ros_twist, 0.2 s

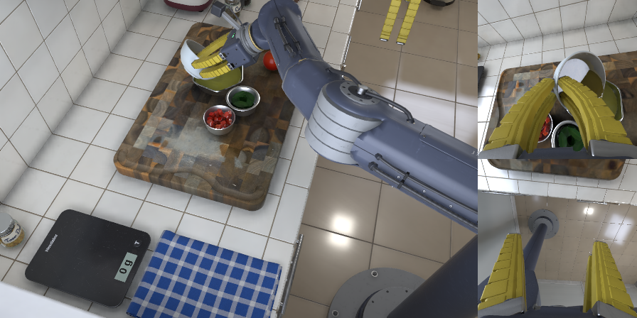R 381 -234 352, 0 0 -100, -9 -100 0, 110. L 784 -217 156, 77 2 -64, -4 -99 -9, 3. Camera 516 507 869, 13 -55 -82, -97 -24 1

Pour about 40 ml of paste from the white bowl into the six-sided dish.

right_twist: {linear: {x: 0.000, y: 0.000, z: 0.000}, angular: {x: 0.00, y: 0.00, z: 0.00}}
right_gripper: {position: 0.110}
left_twist: {linear: {x: 0.002, y: -0.005, z: 0.006}, angular: {x: 0.08, y: -0.04, z: -0.04}}
left_gripper: {position: 0.000}
